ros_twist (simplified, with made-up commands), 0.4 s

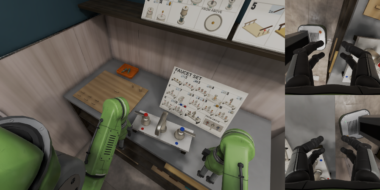R 341 -178 956, 0 0 -100, -97 23 0, 45, tips 19 -30 147, 18 31 147, -18 31 147, -18 -30 146. L 339 209 955, 0 0 -100, 100 0 0, 44, tips 18 30 147, 18 -30 146, -18 -30 147, -18 30 147. Base. Head 20 49. Camera 105 26 1602, 62 22 -75, 34 -94 0

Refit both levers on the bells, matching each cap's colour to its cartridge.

finished: true
